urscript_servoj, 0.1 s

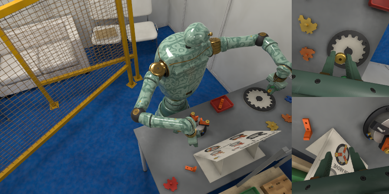R joints 74 55 -61 102 -126 100 134, 518 -251 1012, 18 30 -94, -85 53 1, 42. L joints 117 61 -109 91 -115 108 -104, 500 393 1054, 0 0 -100, -99 13 0, 25. Torso joints 334. Base. Camera 827 -711 2093, -55 28 -79, 50 86 -5
servoj([1.2969, 0.9598, -1.0572, 1.7842, -2.1950, 1.7499, 2.3386]) # right
rq_move(159) # right
servoj([2.0475, 1.0637, -1.9092, 1.5796, -2.0043, 1.8792, -1.8145]) # left
rq_move(198) # left
set_torso([0.334])
set_base([0.000, 0.000, 0.0000])

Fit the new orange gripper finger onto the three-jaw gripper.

servoj([1.2550, 1.0121, -1.0072, 1.6710, -2.1707, 1.6804, 2.3318]) # right
servoj([2.0478, 1.0629, -1.9095, 1.5793, -2.0047, 1.8799, -1.8145]) # left
rq_move(224) # left
set_base([0.000, 0.000, -0.0004])
